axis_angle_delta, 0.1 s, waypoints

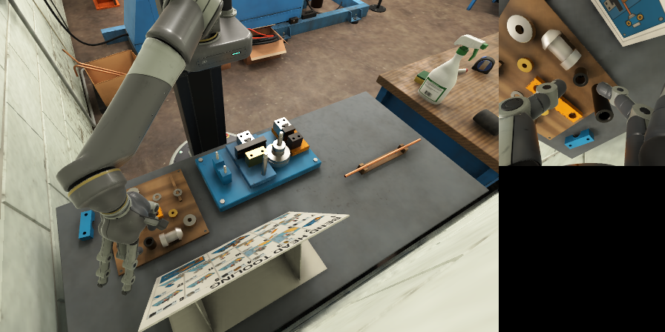R 633 -406 77, 0 0 -100, 71 -71 0, 45, tips 0 -36 175, 30 122 160, 0 33 178, -30 125 157. Base. Camera 967 -287 729, -51 29 -81, 47 88 2

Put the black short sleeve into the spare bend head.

position: -0.1 0.0 -2.6; rotation: 0.29 -0.36 0.89 0.3; gripper: 3.8; thumb: 0.0 0.3 0.0; index: 0.0 0.2 -0.2; middle: 0.0 -0.5 -0.1; ring: 0.0 0.0 0.0
base: 0.0 0.0 0.0
